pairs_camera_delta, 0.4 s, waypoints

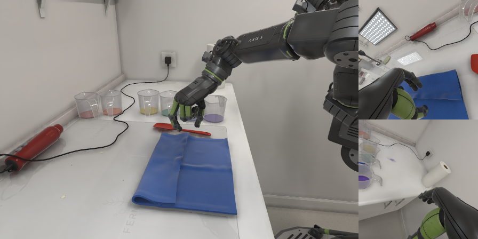R 381 -244 929, 0 92 40, -61 -31 72, 96, tips 15 -12 123, 21 106 124, 4 106 125, -13 107 122, -28 104 102. L 24 13 685, -1 92 39, 95 -11 30, 40, tips 15 -20 125, 24 -74 126, 6 -74 126, -10 -40 66, -21 -39 60. Camera 1281, 0 -92 -40

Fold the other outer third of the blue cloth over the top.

R: position x=+1 y=+0 z=-1 rotation rx=+0.1 ry=+0.0 rz=+0.0 | L: position x=+77 y=+68 z=-87 rotation rx=+0.1 ry=+20.8 rz=+9.9 grip=+1 thumb thumb_x=+0 thumb_y=+1 thumb_z=+0 index index_x=+0 index_y=+0 index_z=+0 middle middle_x=+0 middle_y=+0 middle_z=+0 ring ring_x=+0 ring_y=+0 ring_z=-1 little little_x=+0 little_y=+0 little_z=+0
